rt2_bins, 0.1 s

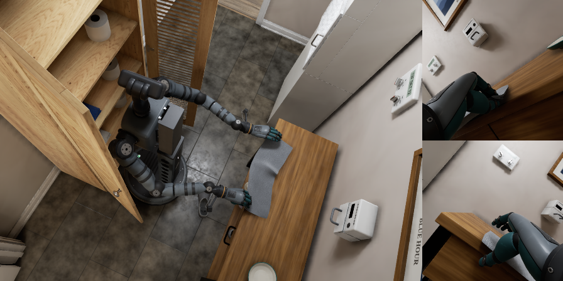R -586 -308 826, -74 -13 -66, -65 -11 75, 86, tips 15 -2 125, 21 98 126, 4 100 125, -13 99 122, -27 97 106. L -591 121 833, -74 -9 -67, 67 9 -74, 3, tips 15 -36 126, 22 -53 126, 3 -54 126, -12 -53 121, -28 -50 109. Camera -346 549 2402, 4 -39 -92, -91 -39 13

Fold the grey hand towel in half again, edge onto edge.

0 128 129 127 128 128 128 35 128 129 127 128 128 128 128 127 128 128 127 128 128 128 128 128 128 128 128 128 128 255 128 128 128 128 128 128 128 128 128 128 128 128 128 128 128
